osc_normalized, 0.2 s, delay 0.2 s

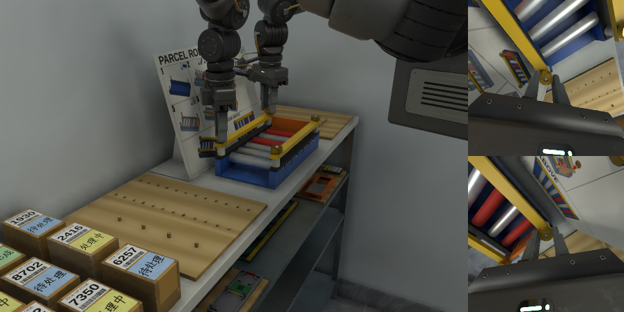R 592 -47 926, 1 0 -100, 98 -19 1, 26. L 515 212 926, 0 0 -100, -87 50 0, 24. Camera -162 825 1247, 66 -64 -38, -70 -72 0

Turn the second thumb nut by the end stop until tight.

[0.000, 0.000, 0.000, 0.001, -0.003, -0.714, 0.76, 0.001, -0.003, 0.005, 0.001, 0.000, 0.034, 0.34]
